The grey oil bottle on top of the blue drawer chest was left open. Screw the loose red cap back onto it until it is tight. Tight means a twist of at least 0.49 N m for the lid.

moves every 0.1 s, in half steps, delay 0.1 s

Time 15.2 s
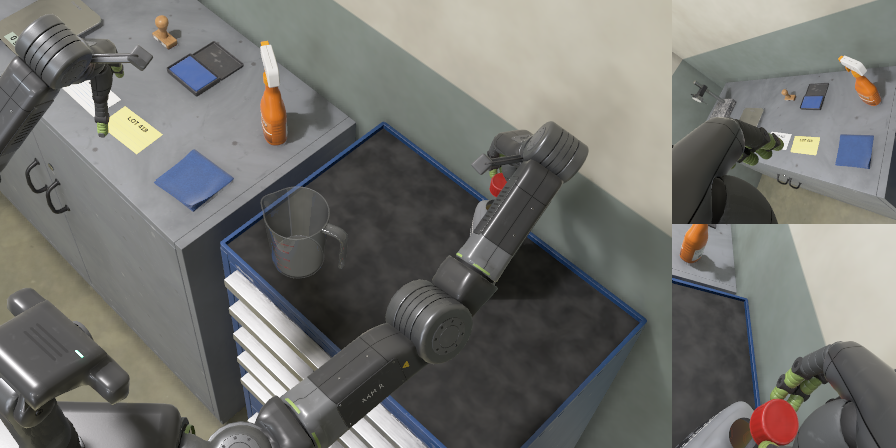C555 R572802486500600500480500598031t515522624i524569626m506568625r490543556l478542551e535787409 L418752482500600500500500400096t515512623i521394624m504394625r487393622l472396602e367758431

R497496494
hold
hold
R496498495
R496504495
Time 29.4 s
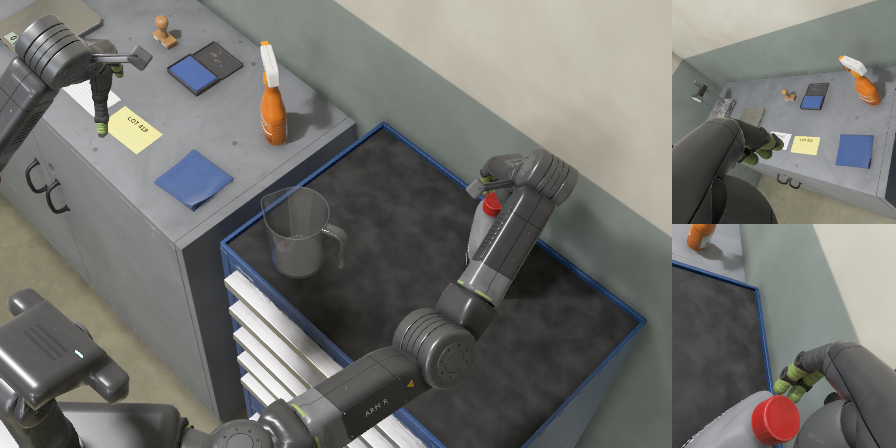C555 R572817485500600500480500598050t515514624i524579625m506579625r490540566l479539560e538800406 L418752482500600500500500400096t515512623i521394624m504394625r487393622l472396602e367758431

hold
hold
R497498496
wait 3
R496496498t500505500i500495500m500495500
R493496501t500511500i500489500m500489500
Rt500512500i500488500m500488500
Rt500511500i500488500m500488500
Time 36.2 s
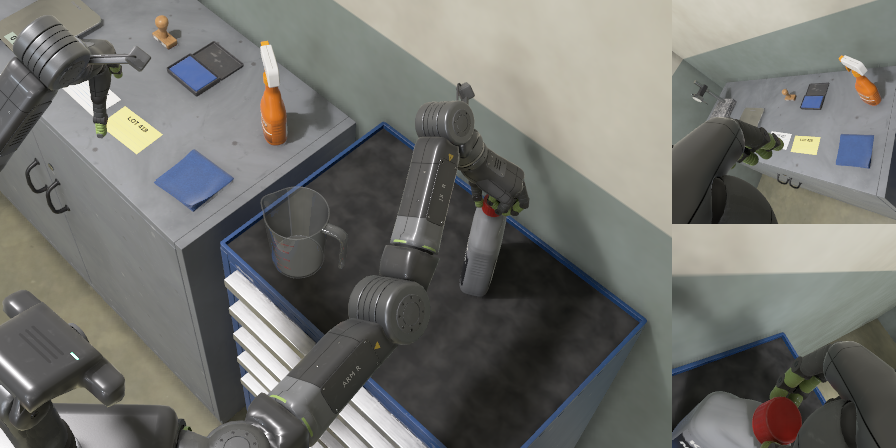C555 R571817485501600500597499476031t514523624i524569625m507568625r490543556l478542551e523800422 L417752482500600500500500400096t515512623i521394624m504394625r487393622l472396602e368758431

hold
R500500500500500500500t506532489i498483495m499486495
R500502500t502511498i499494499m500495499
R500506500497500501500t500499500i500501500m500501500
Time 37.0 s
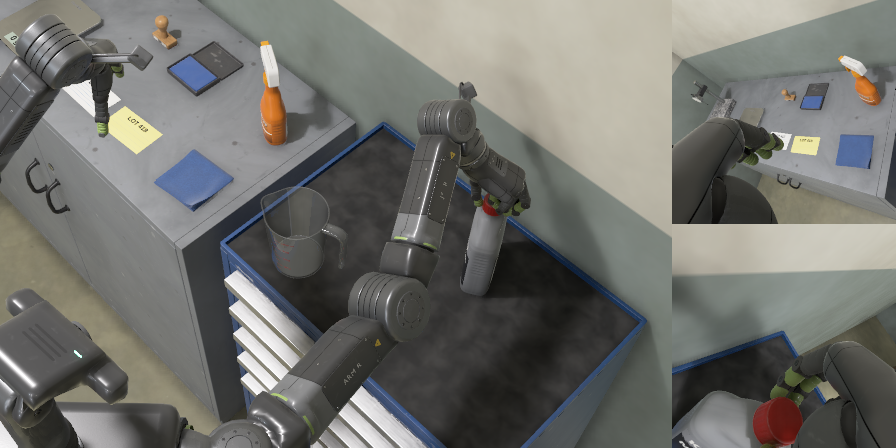C555 R571818486500600499597500475036t514519624i524571626m507570625r490543556l478542551e522799423 L418752482500600500500500400096t515512623i521394624m504394625r487393622l472396602e367758431

Rt501492500i500509500m500510500r500499502
R497496496502498501500t501494500i500507500m500508500r500498506l500499504
R496496495500482500500t501498500m500504500r500499504l501497505
R496496495500466500500r500498507l501498506
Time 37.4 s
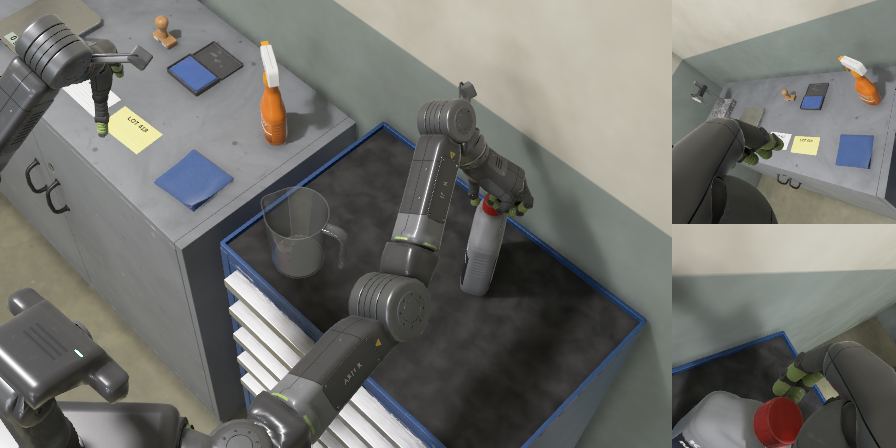C555 R571817486499600500597500476051t515513624i524579626m507580625r490541559l478541553e523800422 L418752482500600500500500400096t515512623i521394624m504394625r487393622l472396602e367758431

R498498495501452498500t500501500r500499505l501499504
R499496497502446501500l500501503
R499496497500440500500r500500502l500500502
R496496498500438500500
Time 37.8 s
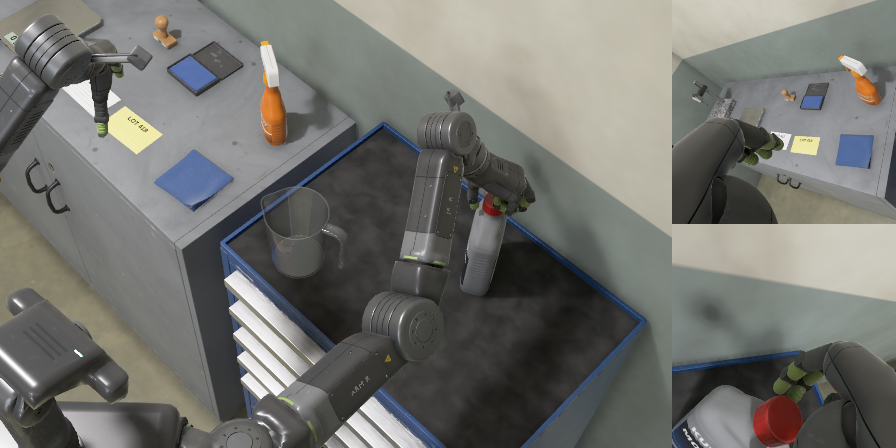C555 R571817486500600500600500508051t515514624i524579626m507580625r490540565l478539559e530807415 L418752482500600500500500400096t515512623i521394624m504394625r487393622l472396602e367758431

R496498498500436500500
R497496496502434501500
R497496496502432501500
R497496496502432501500
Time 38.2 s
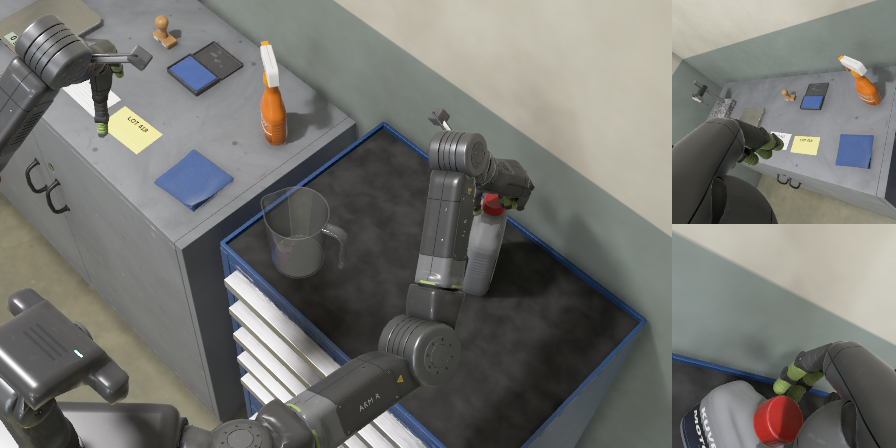C555 R571817486500600500587500549051t515514624i524579626m507580625r490540566l478539559e536811407 L418752482500600500500500400096t515512623i521394624m504394625r487393622l472396602e367758431

R497496496500432500500
R497496496500430500500e521494473
R497498496500430500500
R499498497502432501500
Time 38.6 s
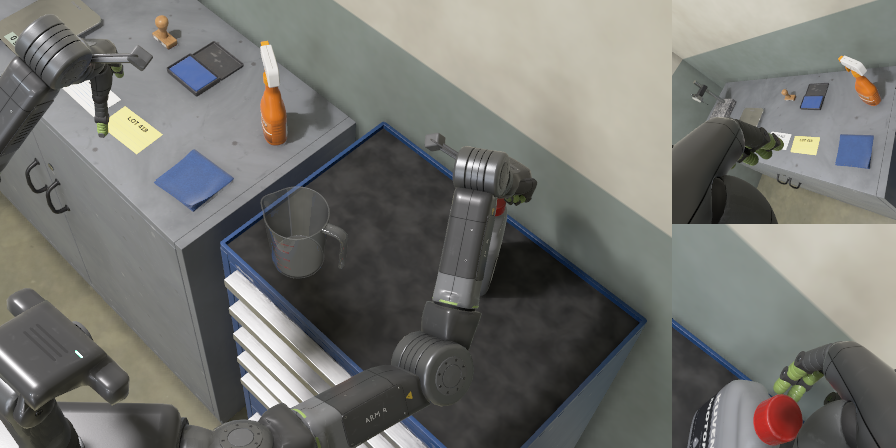C555 R571817486500600499557501582051t515514624i524579626m507580625r490540566l478539559e540810402 L418752482500600500500500400096t515512623i521394624m504394625r487393622l472396602e367758431

R499496497502434501500
R498496499502436501500
R496496498500438500500
R496498498500442500500
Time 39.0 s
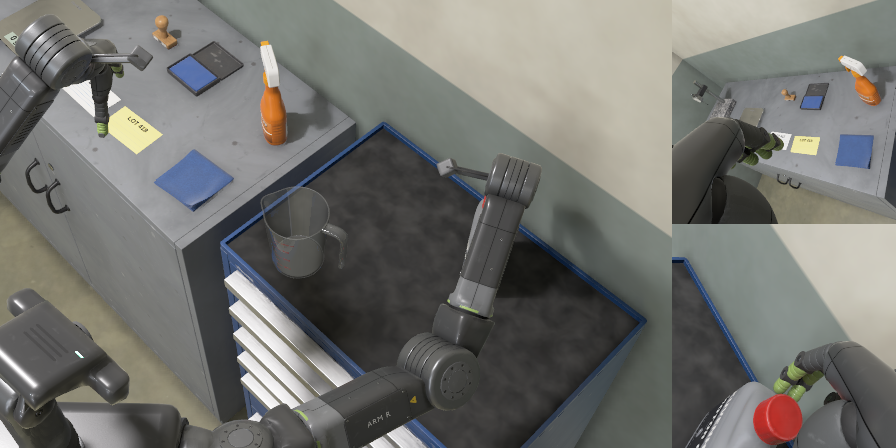C555 R571817486500600500517500599051t515514624i524579626m507580625r490540566l478539559e540807402 L418752482500600500500500400096t515512623i521394624m504394625r487393622l472396602e367758431

R496498495500446500500
R496498495501452498500
R497496496501470498500
hold
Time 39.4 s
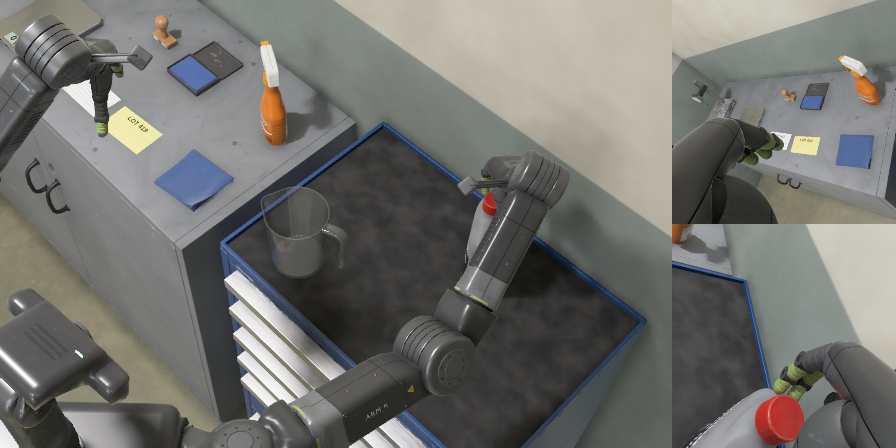C555 R571818486500600500483500598051t515514624i524579626m507580625r490540566l478539559e538802406 L418752482500600500500500400096t515512623i521394624m504394625r487393622l472396602e367758431

R497496496500498500500
hold
hold
R498496499t500506500i500494500m500495500
R497496501t500511500i500488500m500489500
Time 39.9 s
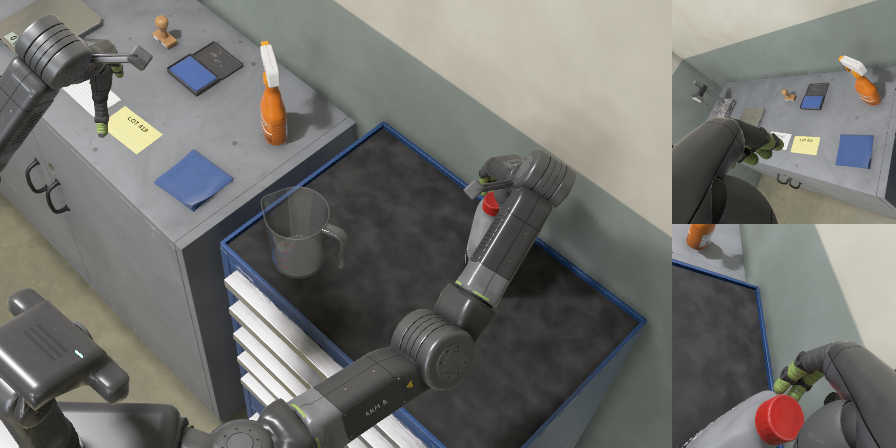C555 R571817486500600500480500598049t515515624i524579626m507579625r490540566l478539559e538802407 L418752482500600500500500400096t515512623i521394624m504394625r487393622l472396602e367758431

Rt500512500i500487500m500488500
R496496498t500511500i500487500m500488500
Rt500500499i499498499m499500500
Rt501515496i498492497m499495497r500500499l501501499
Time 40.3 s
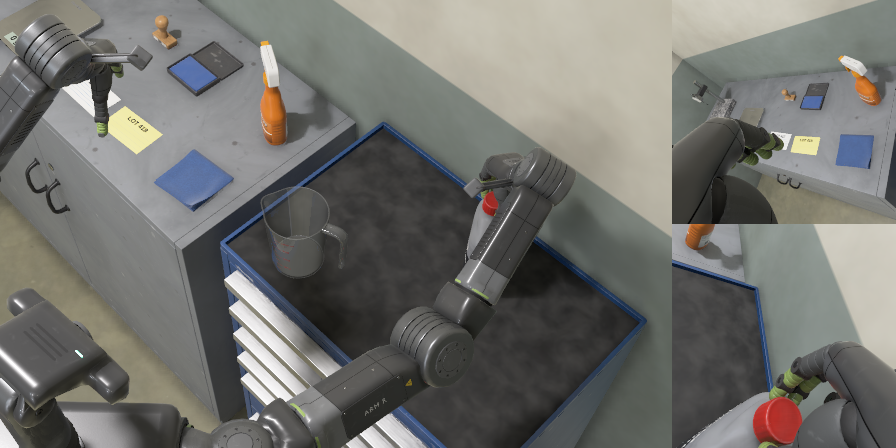C555 R571817486500600500480500598033t515521625i525569627m507569626r490540566l478539559e538801407 L418752482500600500500500400096t515512623i521394624m504394625r487393622l472396602e367758431

Rt503531489i497485494m499488494r500500497l501501497
Rt505541484i497479493m500483493
Rt504539484r500500497
Rt504539484i497478493m500482493r500500497l501500498
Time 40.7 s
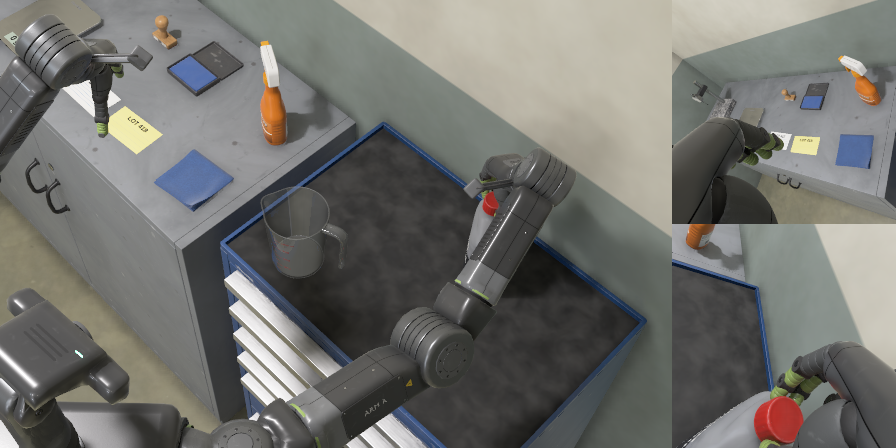C555 R571817486500600500480500598031t515523624i524569625m506569624r490540563l479540557e538801407 L418752482500600500500500400096t515512623i521394624m504394625r487393622l472396602e367758431

Rl501500498
Rr500500497l500500498
Rr500501497l500500498
hold
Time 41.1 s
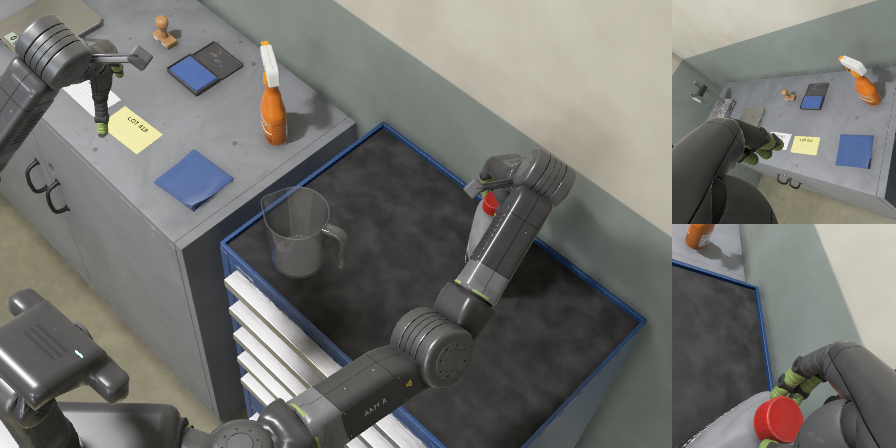C555 R571817486500600500480500598031t515524624i524569625m506569625r490540560l479540554e538801407 L418752482500600500500500400096t515512623i521394624m504394625r487393622l472396602e367758431

Rr500501497l500501498
hold
hold
R496494498r500501499l500501499
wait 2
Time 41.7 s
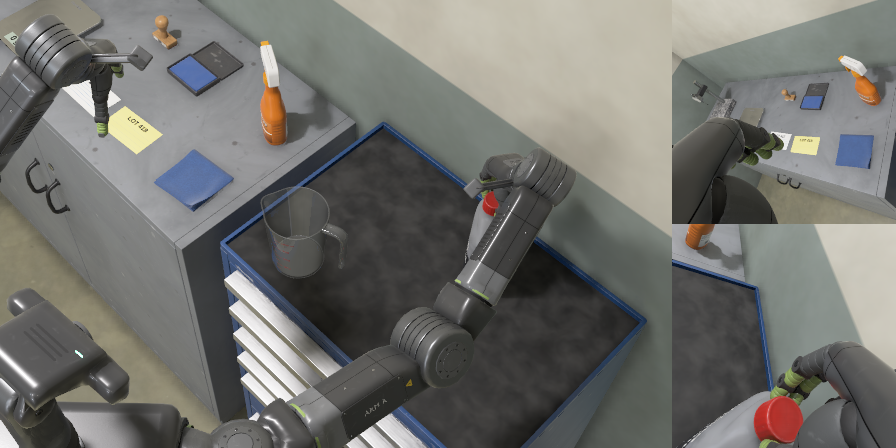C555 R571817486500600500480500598031t515524624i524569625m506569625r490541557l478541552e538801407 L418752482500600500500500400096t515512623i521394624m504394625r487393622l472396602e367758431

Rr500501499
hold
hold
R496496495
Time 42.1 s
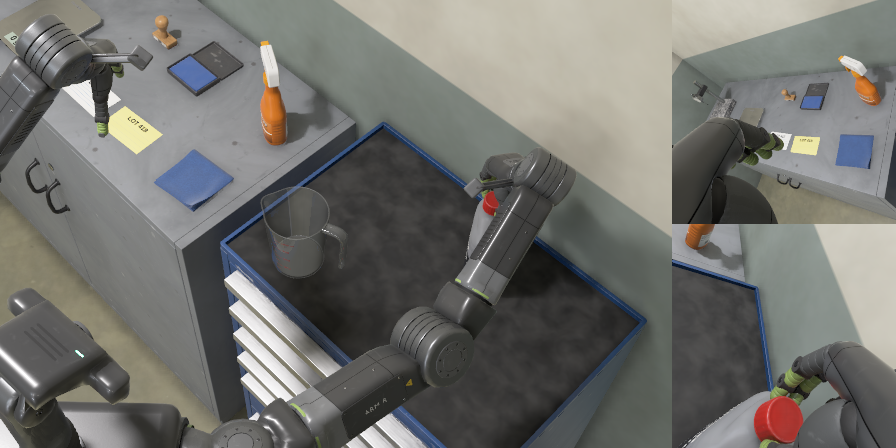C555 R571817486500600500480500598031t515524624i524569625m506569625r490542556l478542551e538801407 L418752482500600500500500400096t515512623i521394624m504394625r487393622l472396602e367758431

R496502495
R497508496
R497514496
R496518498
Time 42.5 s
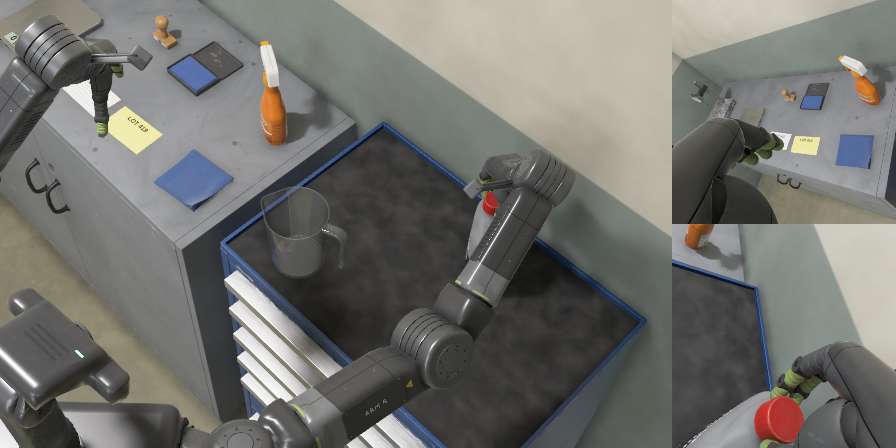C555 R571818486500600501480500598030t515524624i524569625m506569625r490542556l478542551e538802407 L418752482500600500500500400096t515512623i521394624m504394625r487393622l472396602e367758431

R496520498
R499520497497504501500
R499520497497512501500
R499522497497520501500
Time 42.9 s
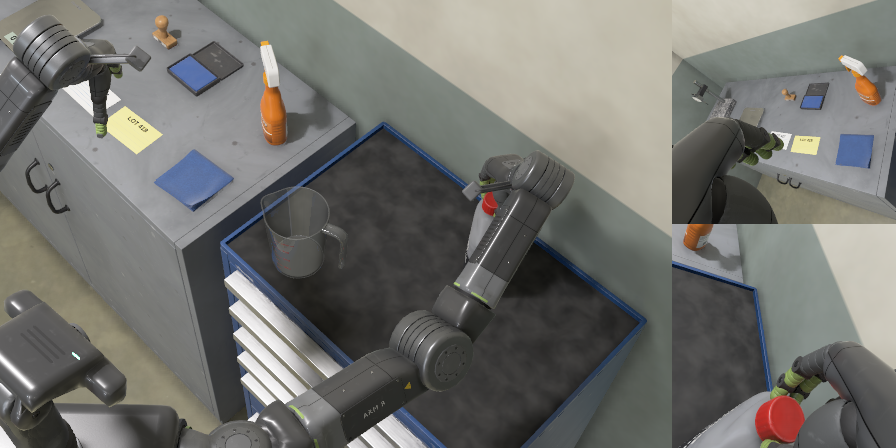C555 R571818486500600501482499598030t514524624i524569625m506569625r490542556l478542551e538803406 L417752482500600500500500400096t515512623i521394624m504394625r487393622l472396602e367758431

R499522497497524501500
R498522499496524500500
R498522499496526500500
R498522499496528500500
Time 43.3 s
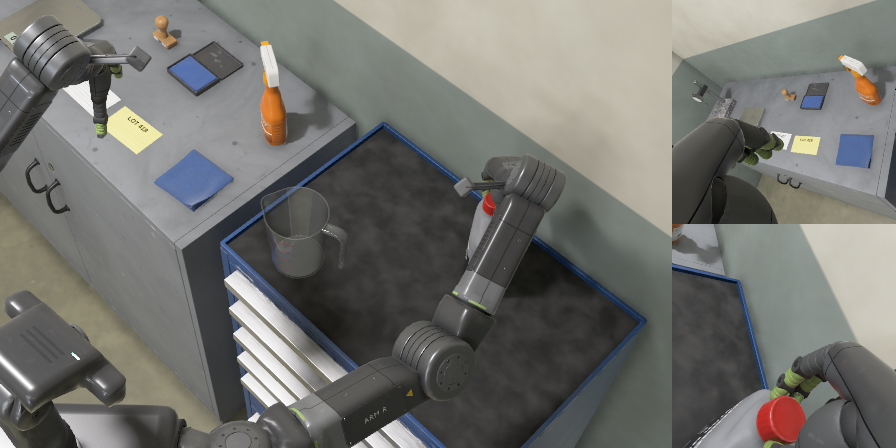C555 R571818486500600501497499600030t511524624i524569625m506570625r490542556l478542551e539807404 L417752482500600500500500400096t515512623i521394624m504394625r487393622l472396602e368758431

R501522498497530501500
R501524498497530501500
R499524497496530500500
R498522499496532500500
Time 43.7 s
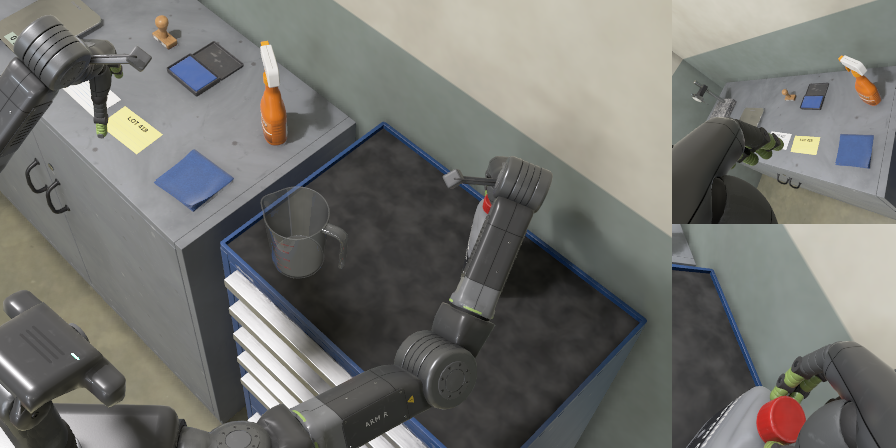C555 R571818486500600502516498599030t511524623i524569625m507570625r490542556l478542551e540810401 L417752481500600500500500400096t515512623i521394624m504394625r487393622l472396602e368758431

R500524500495534502500
R501524498495534502500
R499524497496534500500
R499524497496530500500
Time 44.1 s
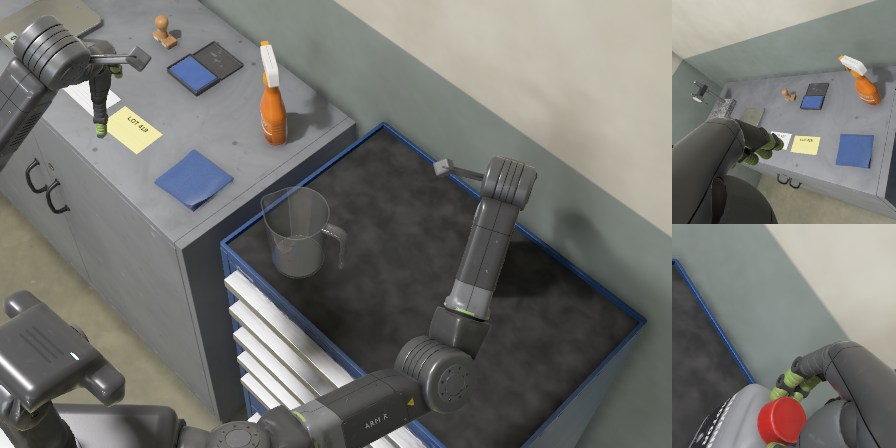C555 R571818486500600502536498593030t508525623i524568625m507570625r490542556l478542551e540811401 L417752482500600500500500400096t515512623i521394624m504394625r487393622l472396602e368758431

R499524497496522500500
R499524497495516502500
R499524497495514502500
R499524497496514503500
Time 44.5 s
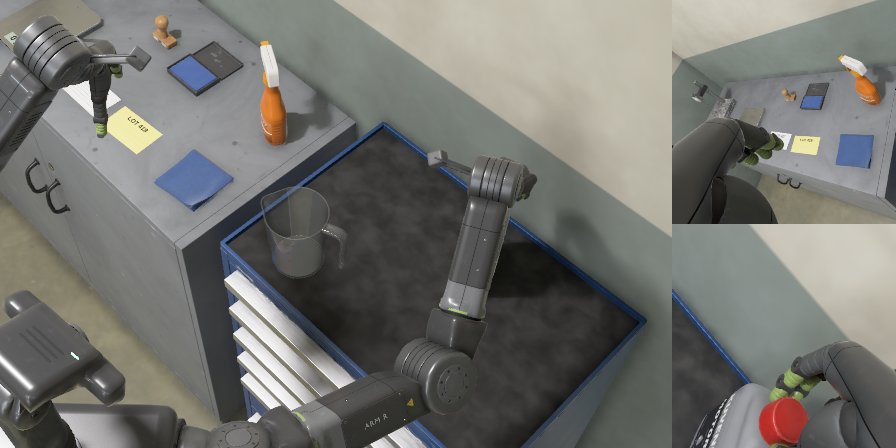C555 R571818486501600502548498588029t506525623i524568625m507571625r490542556l478542551e540812401 L417752482500600500500500400096t515512623i521394624m504394625r487393622l472396602e368758431

R498524499496514503500
R499524497495512502500
R498524499495512502500
R499524497496514500500
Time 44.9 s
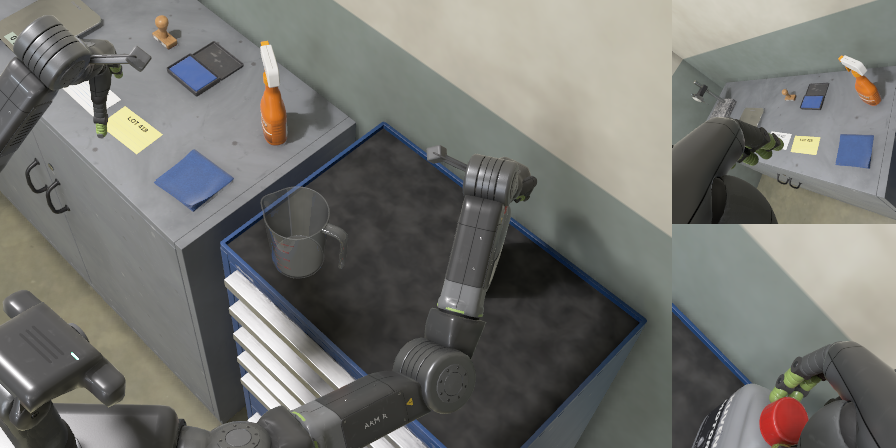C555 R571818486500600502554498584029t505525623i524567625m507571625r490542556l478542551e540812402 L417752482500600500500500400096t515512623i521394624m504394625r487393622l472396602e368758431

R498524499496514500500
R499524497495514502500
R500498500500500500500
hold
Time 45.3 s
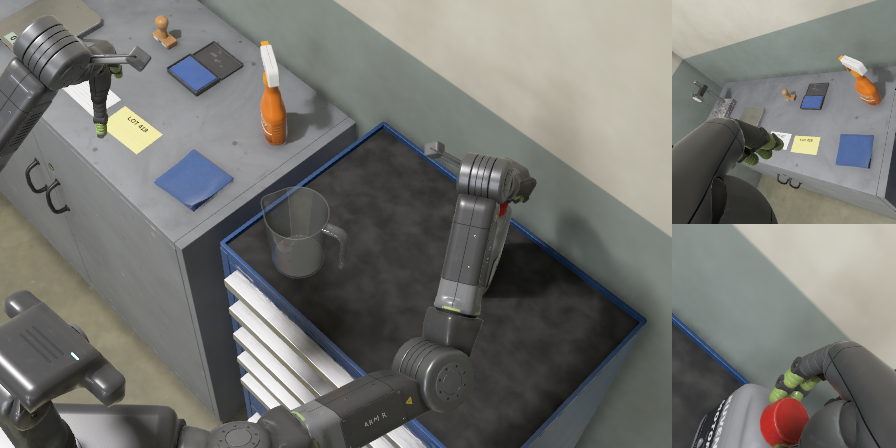C555 R571818486501600502561498580029t504525622i524567625m507571625r490542556l478542551e539812402 L417752482500600500500500400096t515512623i521394624m504394625r487393622l472396602e368758431

hold
Rt511538485
hold
hold
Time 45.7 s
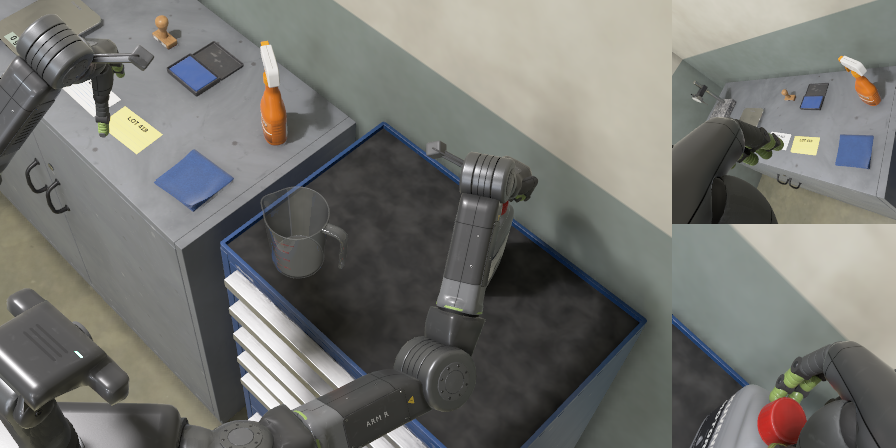C555 R571818487501600503558497581030t508524623i524568625m507571625r490542556l478542551e539812402 L418752482500600500500500400096t515512623i521394624m504394625r487393622l472396602e367758431

R497500496t508538485
R497496496
R497490496
R496484495
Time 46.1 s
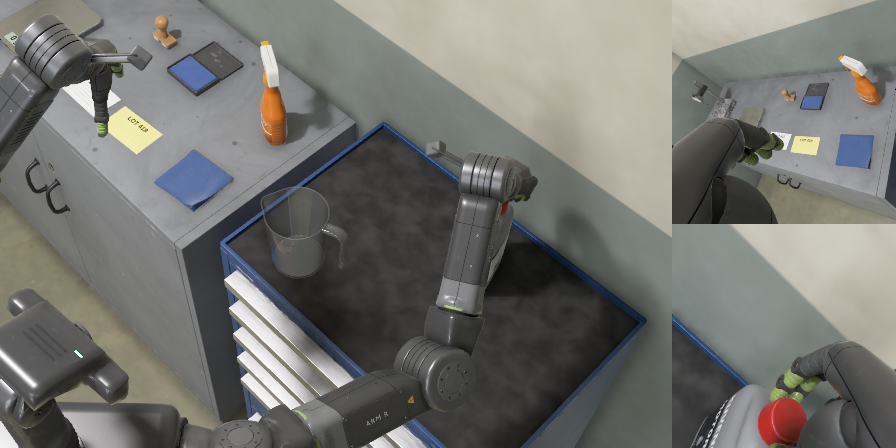C555 R571818487501600502559498581030t507525623i524568625m507571625r490542556l478542551e539812402 L418752482500600500500500400096t515512623i521394624m504394625r487393622l472396602e367758431

R496476495
R496466495
R496462495t508537485
R496460495
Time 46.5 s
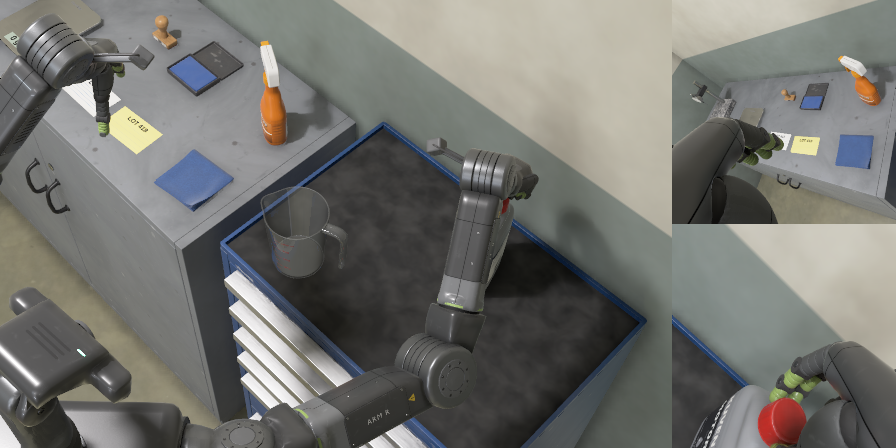C555 R571815486501600502559498581030t506525623i524568625m507571625r490542556l478542551e539810403 L418752482500600500500500400096t515512623i521394624m504394625r487393622l472396602e367758431

R496470495
hold
hold
hold
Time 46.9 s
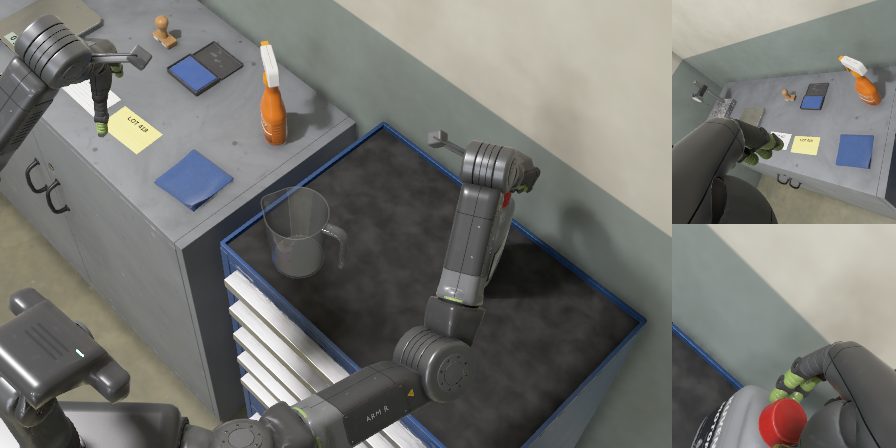C555 R571812486501600502559498581029t505525623i524567625m507571625r490542556l478542551e539808404 L418752482500600500500500400096t515512623i521394624m504394625r487393622l472396602e367758431

hold
hold
hold
hold
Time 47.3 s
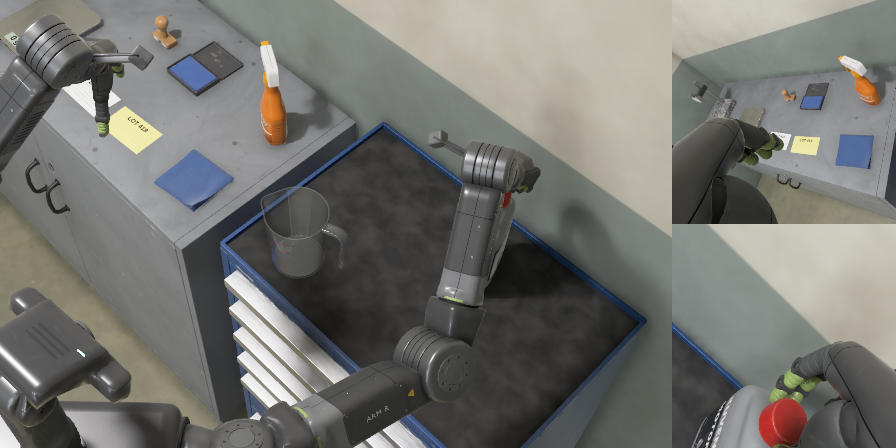C555 R571812486501600502559498581029t505525623i524567625m507571625r490542556l478542551e539809404 L418752482500600500500500400096t515512623i521394624m504394625r487393622l472396602e367758431

hold
hold
R496490495 L498502495t500497501i500503501m500503500r500503500l500502501
R494490495500502500500t509537486i497480493 L502506492499500497500t500495501i500502501m500501500r500504500e500500500
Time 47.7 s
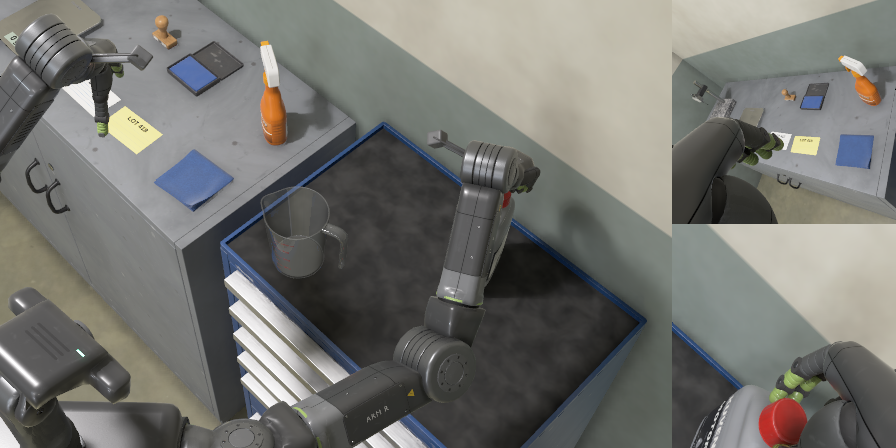C555 R571812486501600502559498581029t505525623i524567625m507571625r490542556l478542551e539809404 L418752482500600500500500400096t515512623i521394624m504394625r487393622l472396602e367759431

R490492493500504500500 L508514488500500496500t500485503i500508502m500504500l500502501e490502502
R487492491500508500500 L512518486499500493500t500497501i500502501m500501500e486502502
R482492486501510498500 L516528481500502491500t500503500i500499500m500502500e483510507
R481490485501512498500 L520534479499502488500e480516508
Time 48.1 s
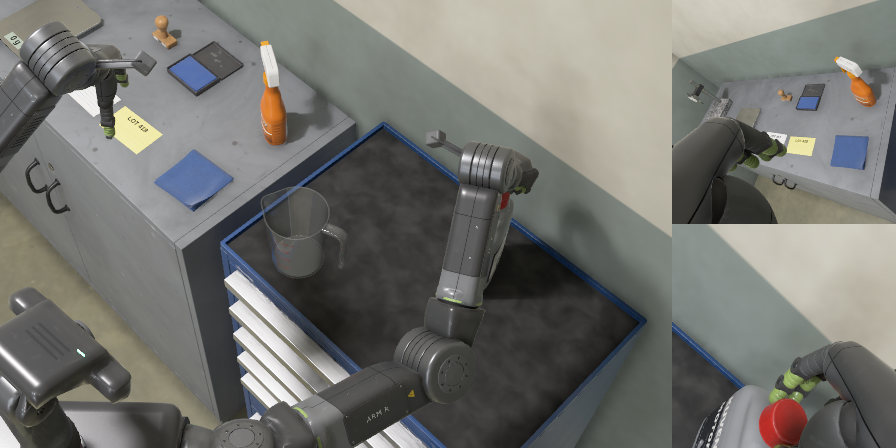C555 R570812486501600502561498579029t503525622i524566625m507571625r490542556l478542551e539810403 L420755481503600500500500400089t515503625i521402627m504397625r488397622l472398603e363759432

R480490483500514500500 L528542476498502486500e478518509
R478492482500516500500 L531546475498502483500e474514507
R475492478500518500500 L536552474498502483500e472512506
R473492479500520500500 L537554472498502481500e469514504
